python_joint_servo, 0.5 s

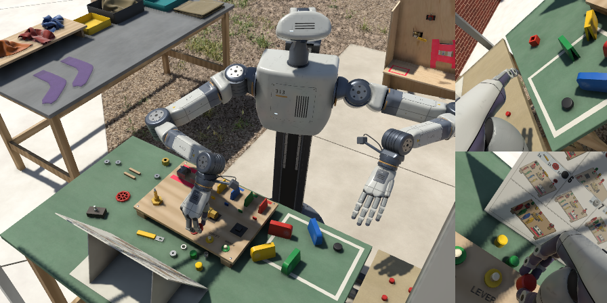R joints 69 46 -72 105 42 -86 75, 600 -223 935, -1 1 -100, 94 -33 -1, 16, tips 16 30 124, 25 60 126, 6 62 125, -10 43 56, -22 42 51. L joints 38 83 -31 132 74 -65 28, 442 298 1008, 1 0 -100, -94 35 0, 96, tips 17 31 114, 27 -143 97, 4 -154 102, -18 -145 97, -38 -123 85. Torso joints 681. Base. Camera 1415 121 2013, -73 -21 -65, -26 97 -3
right.servo_j([1.206, 0.809, -1.250, 1.839, 0.733, -1.508, 1.302])
right.gripper.move(0.016)
right.move_thumb(0.016, 0.030, 0.124)
right.move_index(0.025, 0.060, 0.126)
right.move_middle(0.006, 0.062, 0.125)
right.move_ring(-0.010, 0.043, 0.056)
right.move_little(-0.022, 0.042, 0.051)
left.servo_j([0.666, 1.454, -0.546, 2.304, 1.293, -1.140, 0.488])
left.gripper.move(0.096)
left.move_thumb(0.017, 0.031, 0.114)
left.move_index(0.027, -0.143, 0.097)
left.move_middle(0.004, -0.154, 0.102)
left.move_ring(-0.018, -0.145, 0.097)
left.move_little(-0.038, -0.123, 0.085)
torso.move(0.681)
base.move(0.000, 0.000, 0.000)

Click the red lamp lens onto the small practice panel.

right.servo_j([1.169, 0.885, -1.243, 1.882, 0.732, -1.468, 1.291])
right.gripper.move(0.001)
right.move_thumb(0.017, 0.042, 0.121)
right.move_index(0.023, 0.053, 0.124)
right.move_middle(0.006, 0.058, 0.123)
right.move_little(-0.021, 0.042, 0.051)
left.servo_j([0.667, 1.453, -0.547, 2.305, 1.290, -1.143, 0.490])
left.move_thumb(0.018, 0.032, 0.114)
left.move_little(-0.038, -0.124, 0.084)
